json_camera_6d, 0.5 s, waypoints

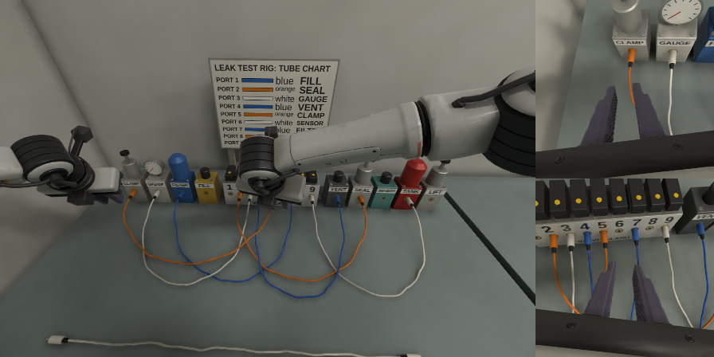R 29 60 580, 16 34 93, 96 18 -23, 24. L -409 53 598, -22 32 92, 97 -3 24, 24. Base. Head 0 38. Camera 518, 0 -79 -62
{"right": {"position": [0.029, 0.060, 0.580], "rotation": [0.244, -0.925, 0.292, 0.957, 0.181, -0.228], "gripper": 0.024}, "left": {"position": [-0.409, 0.053, 0.598], "rotation": [-0.108, -0.947, 0.304, 0.970, -0.034, 0.239], "gripper": 0.024}, "base": [0.000, 0.000, 0.000], "head": [-0.001, 0.665]}

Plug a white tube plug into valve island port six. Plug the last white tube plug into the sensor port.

{"right": {"position": [0.149, 0.144, 0.467], "rotation": [0.664, -0.745, 0.070, 0.613, 0.488, -0.621], "gripper": 0.024}, "left": {"position": [-0.403, 0.130, 0.486], "rotation": [-0.578, -0.809, 0.107, 0.677, -0.402, 0.616], "gripper": 0.024}, "base": [0.000, 0.000, 0.000], "head": [0.001, 0.665]}
